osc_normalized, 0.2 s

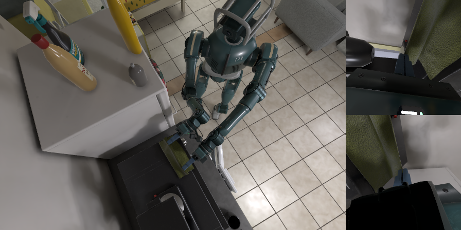R 684 -180 367, 75 -59 -31, 24 -19 95, 2. L 782 -73 365, 83 -51 -22, -19 11 -98, 1. Camera 786 -70 1215, -27 -16 -95, -29 95 -7

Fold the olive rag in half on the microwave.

[0.066, -0.074, 0.106, -0.038, -0.048, -0.004, 1.00, 0.056, -0.070, 0.105, -0.051, -0.085, 0.009, 1.00]
